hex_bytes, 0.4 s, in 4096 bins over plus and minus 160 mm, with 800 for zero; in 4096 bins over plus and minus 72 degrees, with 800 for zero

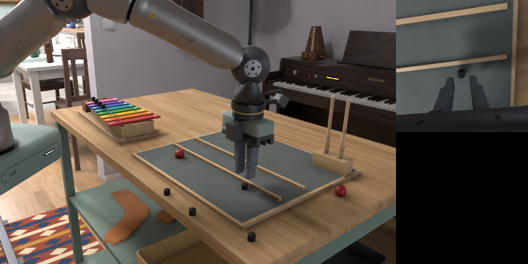R 101 330 709, 0 100 0, 56 0 -83, 24. Base. Camera 1186, 0 32 95, 100 0 0

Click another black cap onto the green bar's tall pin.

81980C87A800800800C8C800800800
